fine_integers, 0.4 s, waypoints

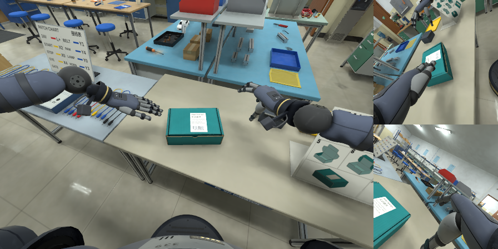R 545 -212 213, 49 19 -85, 79 31 53, 96, tips 15 -13 123, 24 106 124, 6 106 125, -10 40 66, -21 39 60. L 473 218 169, 0 0 -100, -36 93 0, 29, tips 55 -104 74, 27 -143 97, 5 -153 102, -18 -145 98, -40 -123 85. Base. Head 2 50. Camera 127 3 584, 64 3 -77, 4 -100 0
54460,-21213,21308,15558,22729,6508,9600,1519,-1257,12283,2398,10588,12386,634,10640,12535,-970,3990,6614,-2113,3903,5953,47296,21751,16927,5696,-30875,-69,2949,5529,-10359,7437,2723,-14298,9716,474,-15317,10220,-1756,-14494,9779,-3980,-12281,8525,0,0,0,425,8806

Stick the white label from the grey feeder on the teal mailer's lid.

done
